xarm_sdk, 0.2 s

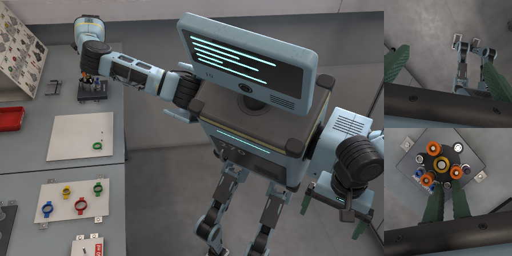R -4 -785 83, 20 3 -98, 16 -99 0, 13. L 319 292 244, 0 0 -100, 0 -100 0, 110. Base. Camera 909 260 951, -65 -38 -66, -53 85 3
right.set_servo_cartesian([-4.0, -784.7, 83.1, 179.8, -11.8, 9.2])
right.set_gripper_position(104)
left.set_servo_cartesian([318.6, 292.0, 243.9, 180.0, 0.0, 0.0])
left.set_gripper_position(850)
base.move(0.0, 0.0, 0.0)

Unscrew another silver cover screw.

right.set_servo_cartesian([-3.2, -781.9, 84.1, 179.7, -11.7, -11.0])
left.set_servo_cartesian([318.7, 291.8, 244.0, 180.0, 0.0, 0.0])
base.move(0.0, 0.1, 0.0)
